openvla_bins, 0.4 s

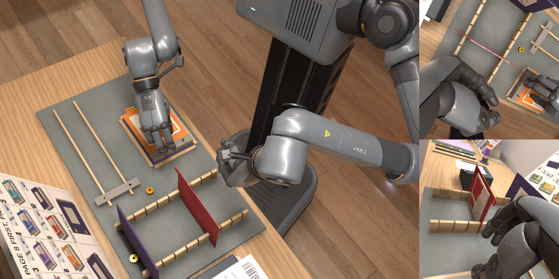R -101 -1 1185, 24 66 71, 3 73 -68, 39, tips 17 15 124, 26 71 125, 6 70 125, -13 41 66. L 32 21 995, -32 -55 77, 11 -83 -54, 5, tips 17 -36 124, 24 -58 124, 6 -58 124, -14 -58 121. Camera 1091, 6 -56 -83

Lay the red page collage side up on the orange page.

129 130 117 110 177 138 40 128 136 128 128 123 128 128 125 128 128 128 128 128 128 128 128 128 128 14 128 128 128 128 128 128 128 128 128 128 128 128
